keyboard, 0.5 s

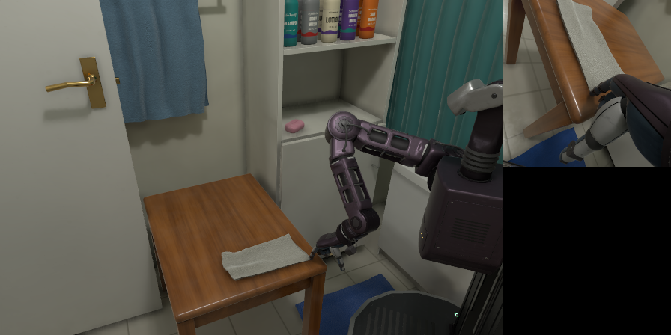R 210 783 799, 6 100 -4, -84 7 53, 60, tips 13 -9 103, 13 90 103, 5 36 62, -8 34 55, -18 33 50. Camera 1299, -1 49 87, 100 2 0

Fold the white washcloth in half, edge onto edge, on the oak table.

> d2 r9 s2 x1 index 0 -1 1
